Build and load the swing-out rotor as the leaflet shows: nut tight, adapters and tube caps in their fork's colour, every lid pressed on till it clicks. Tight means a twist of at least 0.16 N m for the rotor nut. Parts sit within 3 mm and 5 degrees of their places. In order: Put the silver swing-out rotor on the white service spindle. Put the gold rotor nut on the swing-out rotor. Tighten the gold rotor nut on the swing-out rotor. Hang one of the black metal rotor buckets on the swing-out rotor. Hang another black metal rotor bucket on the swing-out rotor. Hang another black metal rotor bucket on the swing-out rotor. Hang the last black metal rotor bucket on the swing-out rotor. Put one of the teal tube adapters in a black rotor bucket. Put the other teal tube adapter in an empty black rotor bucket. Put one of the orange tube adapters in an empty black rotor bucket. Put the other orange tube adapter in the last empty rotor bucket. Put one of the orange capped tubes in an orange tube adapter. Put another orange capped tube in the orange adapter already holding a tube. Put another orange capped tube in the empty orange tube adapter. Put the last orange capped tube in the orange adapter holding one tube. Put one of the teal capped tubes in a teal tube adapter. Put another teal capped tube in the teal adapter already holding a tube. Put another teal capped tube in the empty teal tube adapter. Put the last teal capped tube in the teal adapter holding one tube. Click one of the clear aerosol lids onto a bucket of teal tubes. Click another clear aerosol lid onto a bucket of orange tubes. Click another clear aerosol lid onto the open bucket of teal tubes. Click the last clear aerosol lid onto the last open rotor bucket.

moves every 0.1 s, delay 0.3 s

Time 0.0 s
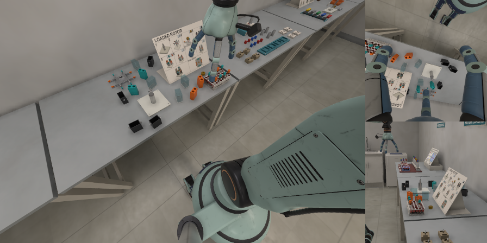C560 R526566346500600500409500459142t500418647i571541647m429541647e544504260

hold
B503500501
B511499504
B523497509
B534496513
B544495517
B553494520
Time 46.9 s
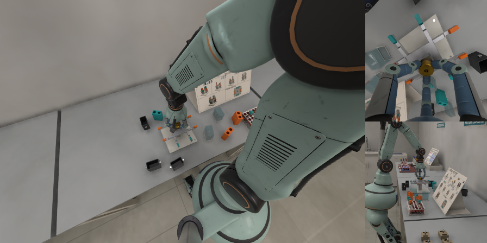C560 R495634322500600500434500575025t500480646i518510645m483511646e534507277

R500500500500553500500
R500499501500553500500i482492491m517487490
R500499501500553500500
R500500500500552499500
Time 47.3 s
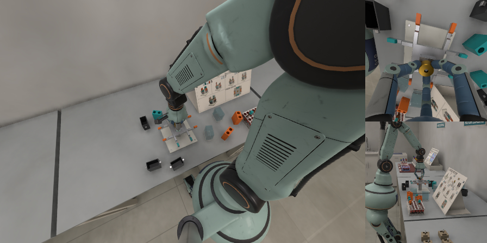C560 R495634322500600500509500600025t500480646i518510645m483511646e534507277

R500500500500553499500
R500499500500553500500
R500499500500552500500
R500500500500553499500
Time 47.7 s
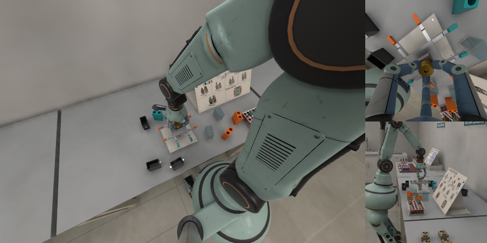C560 R495634322500600499571500570025t500480646i518511645m482511646e534508277

R500500500500553499500
R500500500501553500500
R500500500501550500500i484490491m518488489
R500499500500532500500
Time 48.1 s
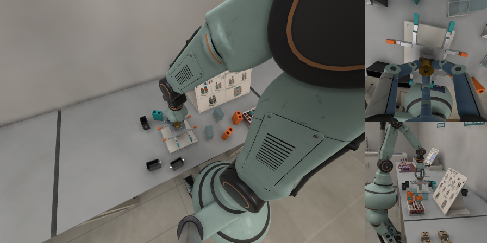C560 R495634322500600499600500497025t500480646i518511645m482511646e534508277

hold
Rt500514493i486492493m515490491
Rt500511495i489494495m512492493
hold
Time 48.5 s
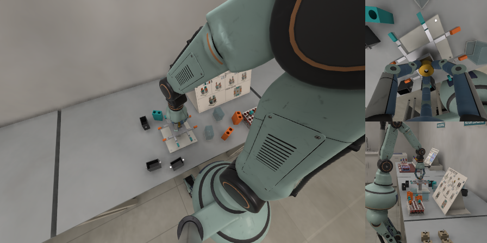C560 R495634322500600500582500443025t500480646i518511645m482511646e534508277

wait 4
R500499500500495500500t500506498i494497498m507495497
R500499500500488500500t500499500i499500500m501500500
R500499500500472500500t500498500i502501500m498501500
R500499499500455500500t500496500i504501500m497502500
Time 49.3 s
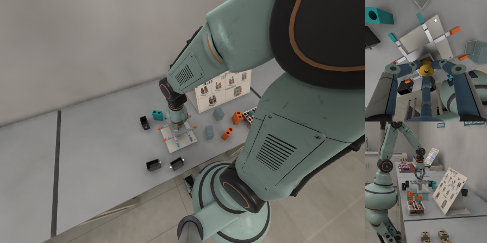C560 R495634322500600500584500446026t500480646i518512646m481511646e534508277

R500500500500448500500
R501500500500447500500m498502500
R501500500500446500500t500498500
R500500500500447500500t500498500i501500500
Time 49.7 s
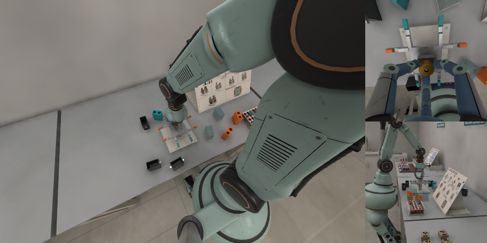C560 R495634322500600500600500501033t500476646i521513646m478513646e534507277

R500500500500446500500t500498500i502500500m499500500
R500500500499447501500
R500500500499446501500t500499500
R500500500500446500500
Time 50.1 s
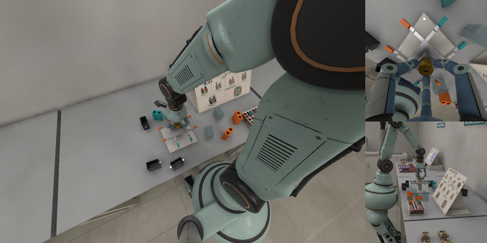C560 R495634322500600500567500574037t500474646i522513646m477514646e534507277

R500500500500447500500
R500500500500447500500
R500500500500446500500
R500500500500446501500
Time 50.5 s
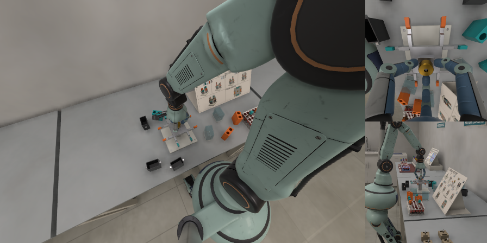C560 R495634322500600500493500600038t500473646i524513646m477514647e534507277

R500500500500446501500
R500500500500446500500
R500500500500446500500
R500500500500447500500
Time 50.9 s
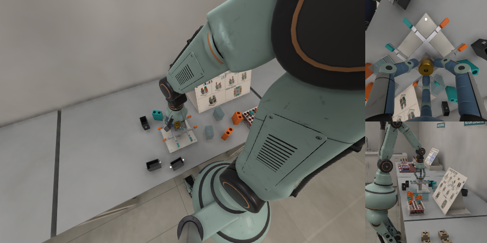C560 R495634322500600500422500563038t500473646i524513646m477514647e534507277

R500500500500447500500
R500500500500447500500
R500500500500446500500
R500500500500447500500
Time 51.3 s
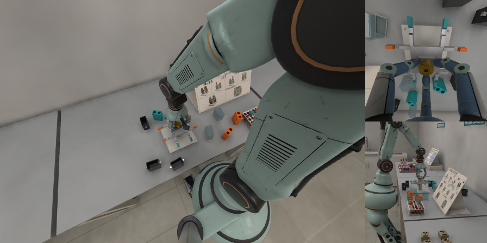C560 R495634322500600500401500487038t500473646i524513646m477514647e534507277

R500500500500447500500
R500500500500446501500
R500500500500447501500
R500500500500447500500
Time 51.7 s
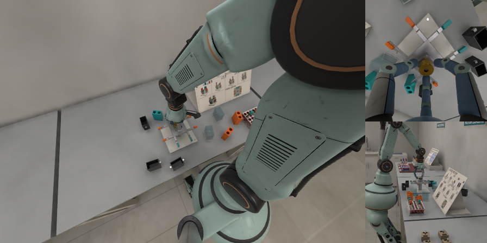C560 R495634322500600500442500418038t500473646i524513646m477514647e534507277

R500500500500446500500
R500500500500451500500
R500500500500469500500
hold
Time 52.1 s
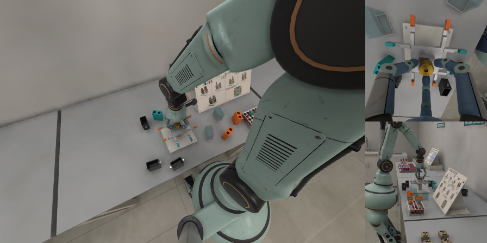C560 R495634322500600500520499402038t500473646i524513646m477514647e534507277

hold
hold
R500500500500508500500t500505500i497498500m504497500
R500500500500518500500
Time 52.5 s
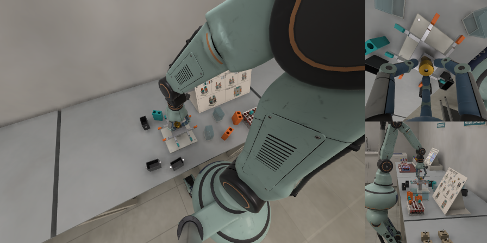C560 R495634322500600500546499411038t500473646i524513646m477514647e534508277

R500500500500532500500t500505500i497498500m504498500
R500500500500546500500t500505500i496498500m504498500
R500500500500552500500m504498500
R500501500500552500500t500501500i500501500m501499500
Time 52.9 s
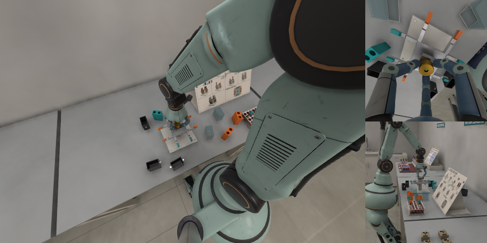C560 R495634322500600500527499404031t500477646i521512646m480511647e534508277

R500501500500553499500t500506497i492496497m508495496
R500501499500553499500t500512494i485492492m515490491
R500500499500554500500t500517492i479489489m520487488
R500500500500553500500i481490490m519488489
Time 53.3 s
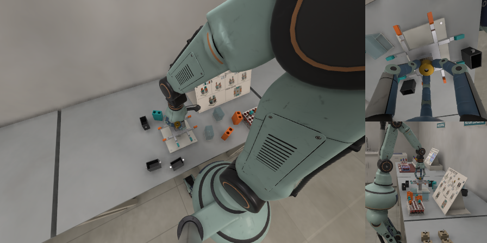C560 R495634322500600500444500417028t500479647i520511646m482511647e534508277

R500500500500553500500
R500499500500553500500
R500499500500552500500
R500500500500553500500
